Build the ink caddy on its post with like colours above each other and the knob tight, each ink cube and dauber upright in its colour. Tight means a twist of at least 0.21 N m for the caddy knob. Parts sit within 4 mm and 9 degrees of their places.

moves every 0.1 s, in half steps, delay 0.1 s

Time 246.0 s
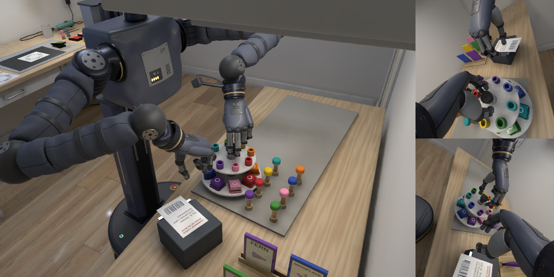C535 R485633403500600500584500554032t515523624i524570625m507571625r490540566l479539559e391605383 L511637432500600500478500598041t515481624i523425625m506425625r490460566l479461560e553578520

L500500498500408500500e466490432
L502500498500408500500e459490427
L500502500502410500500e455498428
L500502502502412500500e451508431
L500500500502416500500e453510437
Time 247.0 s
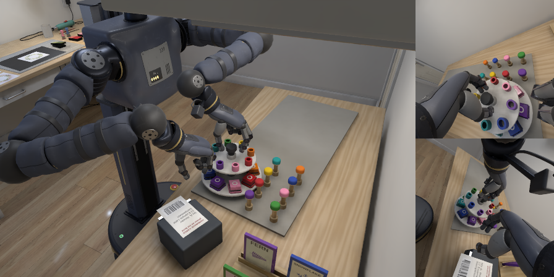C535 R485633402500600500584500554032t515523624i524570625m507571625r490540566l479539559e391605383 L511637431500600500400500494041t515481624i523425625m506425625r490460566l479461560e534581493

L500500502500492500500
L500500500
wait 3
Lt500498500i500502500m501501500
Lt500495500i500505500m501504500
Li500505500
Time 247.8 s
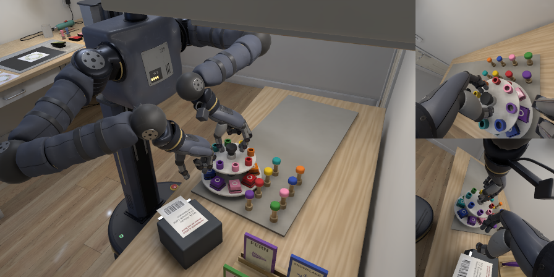C535 R485633402500600500584500554032t515523624i524570625m507571625r490540566l479539559e391605383 L511637432500600500401500489039t515480624i523426625m506426625r490460566l479461560e534581492

Lt500496500i500505500m500505500
Lt500496500i500505500m500505500
Lt500501500i500505500m500505500
Li500505500m500505500
Li500501500m500505500
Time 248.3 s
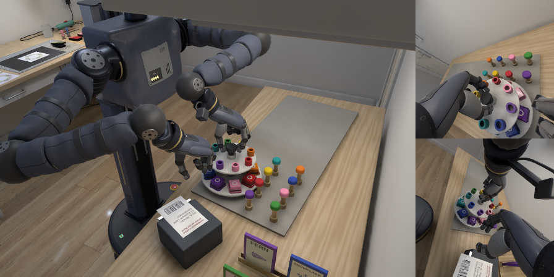C535 R485633402500600500584500554032t515523624i524570625m507571625r490540566l479539559e391605383 L511637432500600500401500489028t515477625i524434626m507433625r490460566l479461560e534581492

Lt500497500i500502500m500501500
Lt501488498i499505498m499503498r500500498l500499498
Lt502481496i499508498m499506497r500500497l501500497
Lt502479494i499510497m499509496l501500497
Lr500500497l501500497
Lt502480495i498512497m500510497r500500497
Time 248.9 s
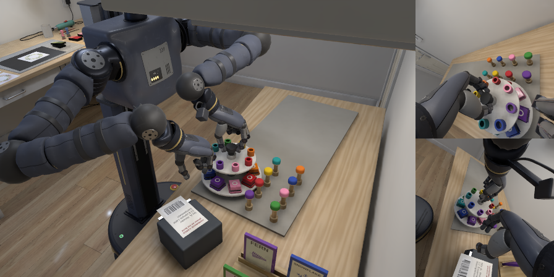C535 R485633402500600500584500554032t515523624i524570625m507571625r490540566l479539559e391605383 L511637432500600500401500489024t515475624i524436625m506435625r490460563l479461557e534581492

Ll500500498
Lr500500497l500500498
hold
Lt502479494r500499497l500499498
hold
L500500500500502500500
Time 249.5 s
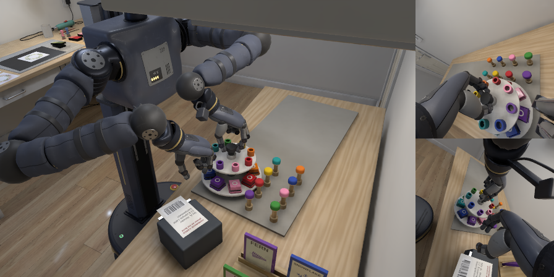C535 R485633402500600500584500554032t515523624i524570625m507571625r490540566l479539559e391605383 L511637432500600500401500489024t515475624i524436626m506436625r490459558l479460553e534581492

L500500502500508500500r500499498l500499499
L500500502500516500500
L500502500500526500500
L498502500500536502500t501479494m500508497r499499499l500499499e517486519
L498502502500546502500
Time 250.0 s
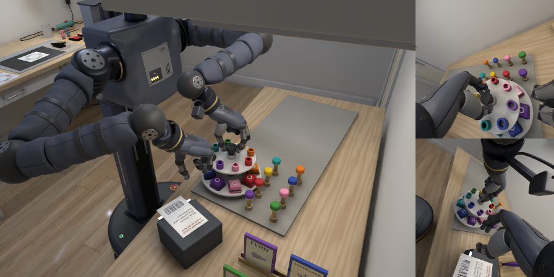C535 R485633402500600500584500554032t515523624i524570625m507571625r490540566l479539559e391605383 L511637432500600500400500507024t515475624i523436626m506436625r490458556l478459551e536580495

L498502502500552500500
L498502502500556500500
L498502502500558500500
L498502502500558500500e530492542
L498502502500558502500e528492543
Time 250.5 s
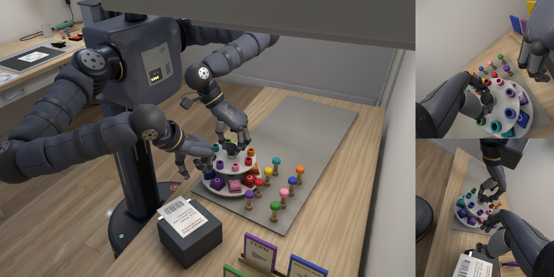C535 R486633402500600500584500554032t515523624i524570625m507571625r490540566l479539559e391605383 L511637431501600500416501555024t515475624i524436626m506436625r490458556l478458551e544577505

L498502500500558502500
L498500500500558500500t500480495i498512496r500499500
L498500502500558500500
L498500502500558502500
L498500502500558502500
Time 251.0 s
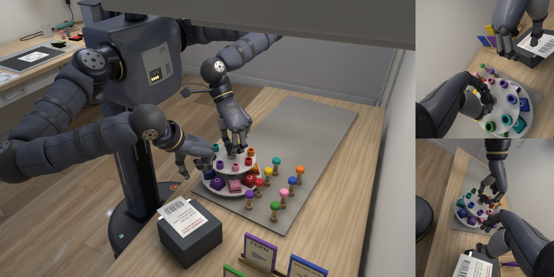C535 R485633402500600500584500554032t515523624i524570625m507571625r490540566l479539559e391605383 L511637431500600500456500590024t515475625i523436626m506435625r490457556l478458551e551578516

L501500504500558500500e517502539
L501500504500558500500e514500536
L501502504500558502500e513504532
L500502502500558502500
L500502502500558502500
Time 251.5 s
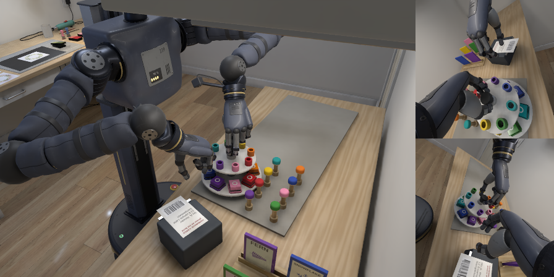C535 R485633402500600500584500554032t515523624i524570625m507571625r490540566l479539559e391605383 L511637431500600500508500600024t515474625i523435626m506435625r490457556l478458551e555579524

L501500504500556500500
L503502503500556500500
L503502503500558502500
L503502503500558502500
L503502503500558500500
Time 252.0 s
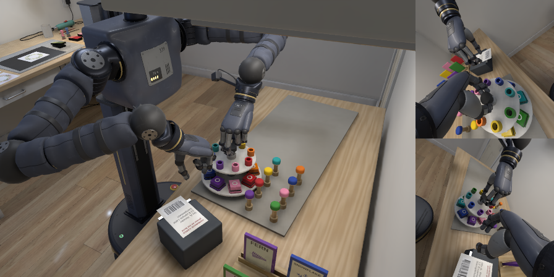C535 R485633402500600500584500554032t515523624i524570625m507571625r490540566l479539559e391605383 L511637432500600499557501582024t515474625i524435626m506435625r490457556l478458551e555586524

L503502503502558500500
L503502503502558500500
L503502503502558500500
L502500502502554500500
L502500502502546502500e481506463
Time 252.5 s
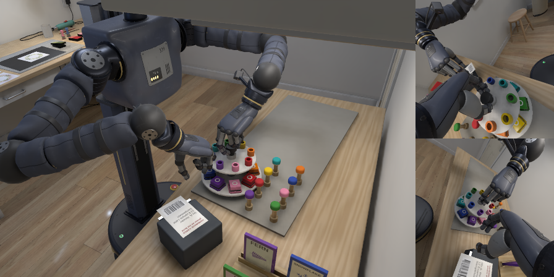C535 R485633402500600500584500554032t515523624i524570625m507571625r490540566l479539559e391605383 L511637432500600499590500543024t514474624i524435626m506435625r490457556l478458551e551593516

L502500502500538502500e485500469
L502500502500528500500
L502500502502518498500
L502500502502508500500
hold
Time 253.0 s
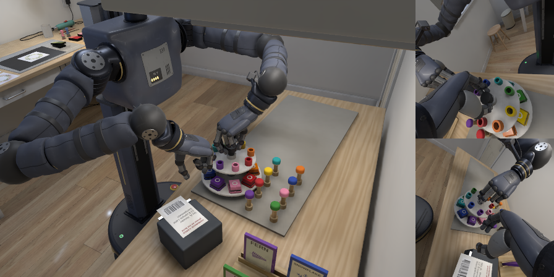C535 R485633402500600500584500554032t515523624i524570625m507571625r490540566l479539559e391605383 L511637432500600500598500522024t514474625i524435626m506435625r490457556l478458551e548593511

L502500502500500500500
hold
Lt500483495i499512496
Lt500492498i499505498m500504498
Lt500501500i500499500m500499500
Lt500502500i499498500m500498500
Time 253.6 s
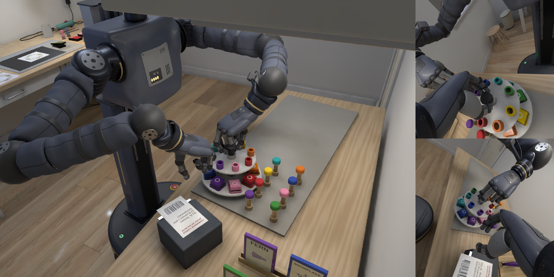C535 R485633402500600500584500554032t515523624i524570625m507571625r490540566l479539559e391605383 L511637432500600500598500522027t514475625i524434626m506433625r490457556l478458551e548593511

Lt500503500i500497500m500497500
Lt500504500i500497500m500497500
Lt501506500i500491500m500493500r500501502l500501501
Lt501504500i500493500r500502506l501502505
Li500496500r500501505l500501504
Lm500499500r500501503l501501506
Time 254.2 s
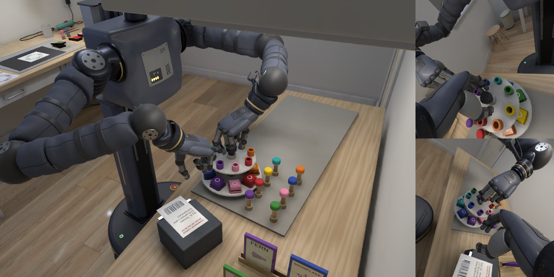C535 R486633402500600500584500554032t515523624i524570625m507571625r490540566l479539559e391605383 L511637432500600500598500522041t515481624i524425626m506425626r490459560l478460554e549593511

Lr500500502
L500502500r500500502l501501503
Lr500500502
L500502500500496500500r500500502l500500501
L500500500500490500500r500500502l500500501
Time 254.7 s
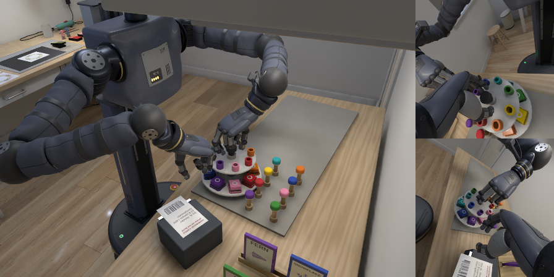C535 R485633402500600500584500554032t515523624i524570625m507571625r490540566l479539559e391605383 L511637432500600500597500522041t515481624i524425626m506425626r490459563l479461559e549593511

L500500502500476500500r500500502
L500498502500462500500
L500498502500446500500r500501501
L500500500500432500500e523476548
L500500500500424500500e521460545
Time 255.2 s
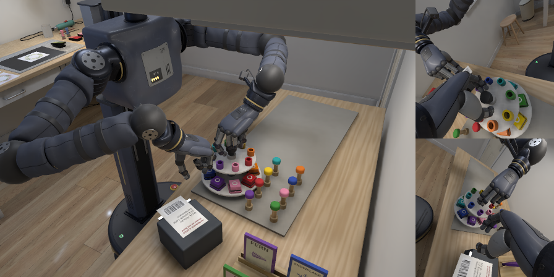C535 R486633402500600500584500554032t515523624i524570625m507571625r490540566l479539559e391605383 L511637432500600500584500554041t515481624i524425626m506425626r490460566l479461560e553591519

L500498500500420500500
L500498500498420500500
L498500500498422500500
L498500500500422500500e500490502
L498498500500418500500e497526486
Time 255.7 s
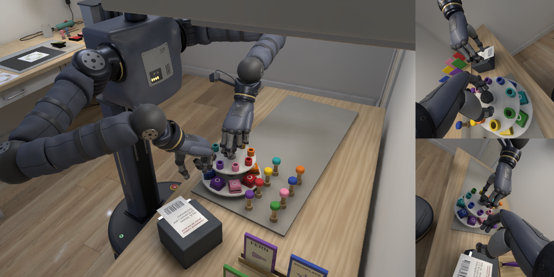C535 R485633403500600500584500554032t515523624i524570625m507571625r490540566l479539559e391605383 L511637432501600500528500596041t515481624i524425626m506425626r490460566l479461560e555581525

L500500498500412500500e491524471
L502500498500408500500e484502458
L500498498500406500500e474492442
L498498498500408500500e466492432
L498498498500408500500e461494427
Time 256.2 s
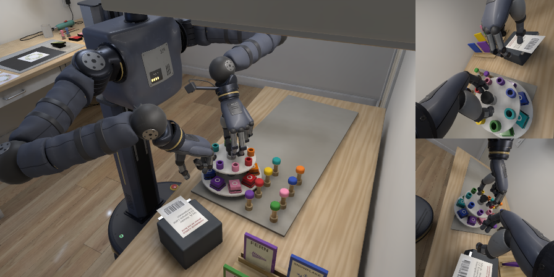C535 R485633402500600500584500554032t515523624i524570625m507571625r490540566l479539559e391605383 L511637432499600500450500587041t515481624i524425626m506425626r490460566l479461560e550582514

L500502500502408500500e451488423
L500502500502408500500e448492426
L500502502504414499500e450504434
L500500502504422499500
L498500502502436500500
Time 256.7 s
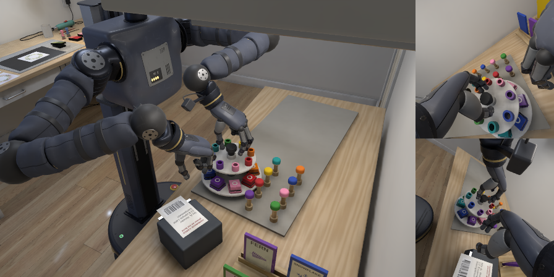C535 R485633402500600500584500554032t515523624i524570625m507571625r490540566l479539559e391605383 L511637431500600499403500524041t515481624i524425626m506425626r490460566l479461560e539582497

L498500502502450500500e470500470
L498498502502466500500e477484479
L500498500502480500500e485484487
L498498500500490500500e492492494
hold
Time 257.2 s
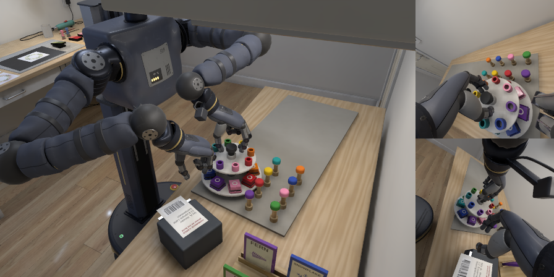C535 R485633402500600500584500554032t515523624i524570625m507571625r490540566l479539559e391605383 L511637431500600500401500489041t515481624i524425626m506425626r490460566l479461560e533581492

L500500502
hold
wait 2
L500502500
hold
hold
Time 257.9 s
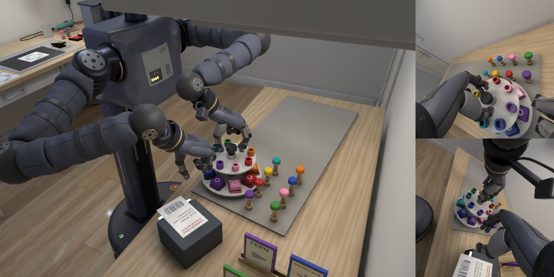C535 R485633402500600500584500554032t515523624i524570625m507571625r490540566l479539559e391605383 L511637432500600500401500488041t515481624i524425626m506425626r490460566l479461560e533581492

Lt500499500i500503500m500501500
Lt500495500i500507500m500506500
L500500502
Lt500495500i500507500m500506500
Lt500496500i500507500m500506500
Lt500496500i500507500m500506500
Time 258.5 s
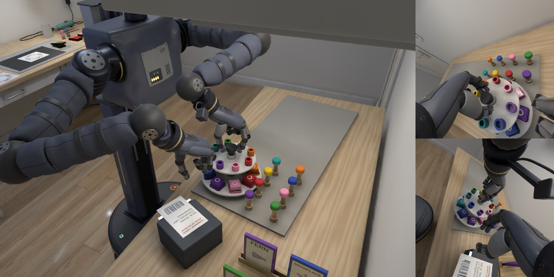C535 R485633402500600500584500554032t515523624i524570625m507571625r490540566l479539559e391605383 L511637432500600500401500488029t515476625i524433626m506432626r490460566l479461560e534581492

Lt500501500i500502499m500506500
Lt500494498i499505498m500502498
Lt501486496i498509497m500505497r500499498l500500498
Lt502478494i498512497m500508496r500500497
L498500500t502482495i498511497m500508497r500500497l501500497
Lr500500497
L500500500r500500497l501499498
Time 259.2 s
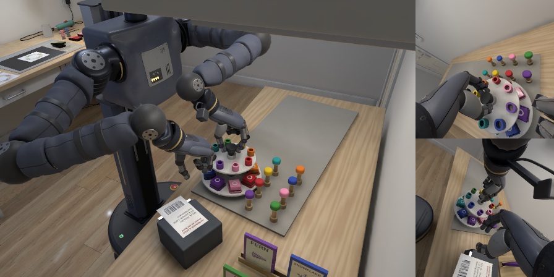C535 R486633402500600500584500554032t515523624i524570625m507571625r490540566l479539559e391605383 L511638432500600500401500488024t515474624i524435626m507435625r490460563l479461557e534581492

L500500500500504500500t502482496i499512497r500500497l500500498
L500500500500508500500
L500500502500516500500t502481495i498512496m499509497r500499497l500500498
L500500502500524500500l500499498
L500500500500534500500r500499497l500499498
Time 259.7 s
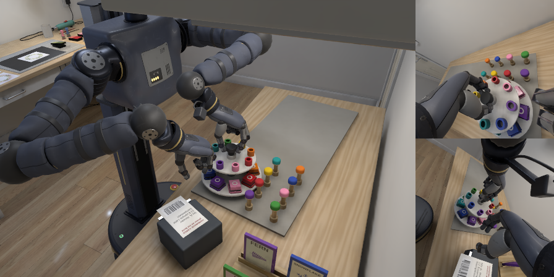C535 R485633402500600500584500554032t515523624i524570625m507571625r490540566l479539559e391605383 L511637432500600500400500500024t516474624i524435626m506435625r490459558l479460553e535580494

L500500500500544500500t501480494i498513496r500499498l500499498
L500500500500552500500
L500500500500556500500e529484536
L500500500500558500500r499499499l500499499e530484540
L500500502500558500500e530492542
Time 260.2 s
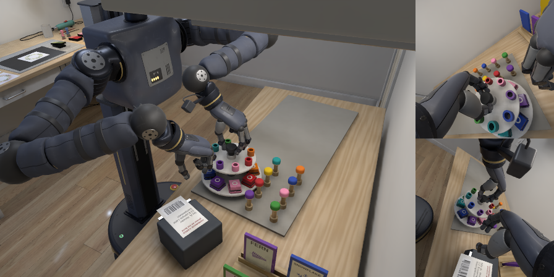C535 R485633402500600500584500554032t515523624i524570625m507571625r490540566l479539559e391605383 L511638432500600500411500545024t515474624i524435626m506435625r490458556l478459551e542577502

L502500502500556500500e531498544
L502500502500556500500e531498546
L500500502500558500500e529500547
L500500500500558500500e527504545
L500500500500556502500e525506546
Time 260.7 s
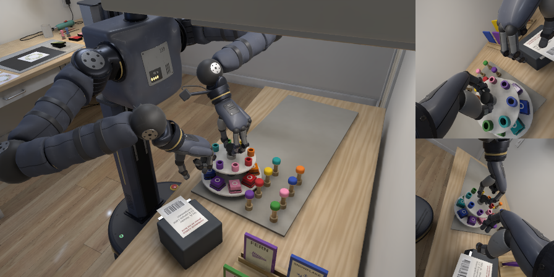C535 R485633402500600500584500554032t515523624i524570625m507571625r490540566l479539559e391605383 L511637432501600500446500584024t516474624i524435626m506435625r489458556l478458551e550577514

L502500502498556502500e523506546
L502500502498558502500t500480494r500499500
L500500502500558500500
L500500502500556500500
L500500502500556502500
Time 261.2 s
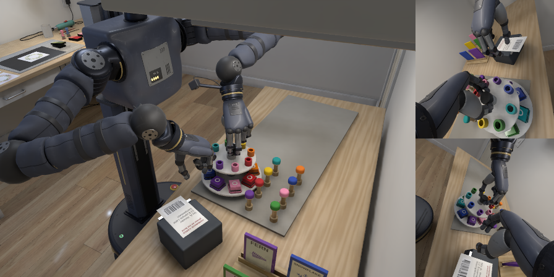C535 R485633402500600500584500554032t515523624i524570625m507571625r490540566l479539559e391605383 L511637431501600500496500600024t516474624i524435626m505435625r490457556l478458551e554579523

L500500502500558502500t499481494
L500498502500558500500
L500500502500558500500
L500500502500558502500
L500500502500558502500
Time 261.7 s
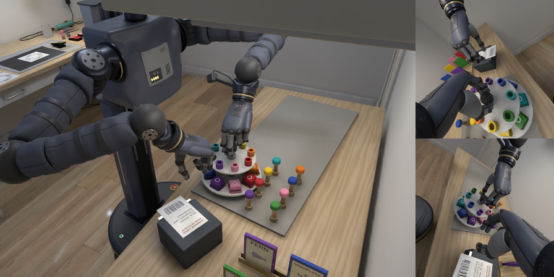C535 R485633402500600500584500554032t515523624i524570625m507571625r490540566l479539559e391605383 L511637431500600500547500588024t517474624i524435626m505435625r490457556l478458551e555584525

L500500502502558500500t497481494
L500500502502558500500
L500500502500560500500
L500500502500558500500e484518465
L500500502500554500500t495482495m501508497e481512461
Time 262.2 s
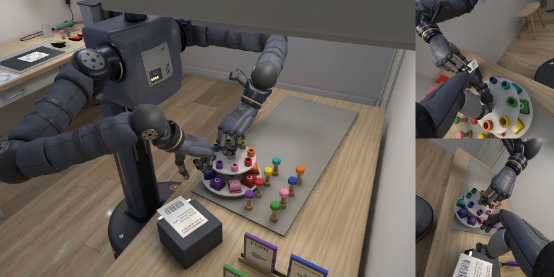C535 R485633402500600500584500554032t515523624i524570625m507571625r490540566l479539559e391605383 L511637431500600500585500553023t518473624i524434626m505436625r490457556l478458551e552592518

Re498500500 L498500502500548500500e481506463
L498500502500540500500t493482494m501507497
L499500504502530500500
L501500504502520500500
L501500504500512500500t492481494
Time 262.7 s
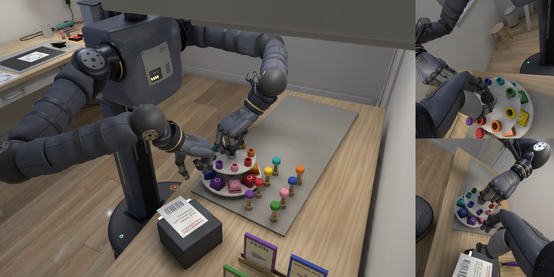C535 R485633402500600500584500554032t515523624i524570625m507571625r490540566l479539559e391605383 L511637431499600500597501525023t518474624i524434626m506437625r490457556l478458551e549593511

hold
hold
L501500504502502498500t494487496i499510497m501504498
Lt498496499i500503499m500501499
Lt500501500i500499500m500499500
